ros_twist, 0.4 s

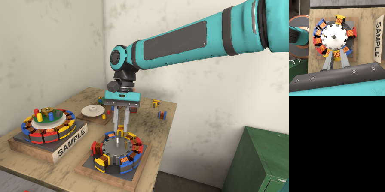R 518 17 78, -20 34 -92, 86 52 0, 20. Base. Camera 215 364 408, 49 -77 -42, -83 -56 6

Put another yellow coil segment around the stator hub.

twist: {linear: {x: 0.000, y: 0.000, z: -0.018}, angular: {x: 0.00, y: 0.00, z: 0.00}}
gripper: {position: 0.000}
cmd_vel: {linear: {x: 0.000, y: 0.000}, angular: {z: 0.000}}
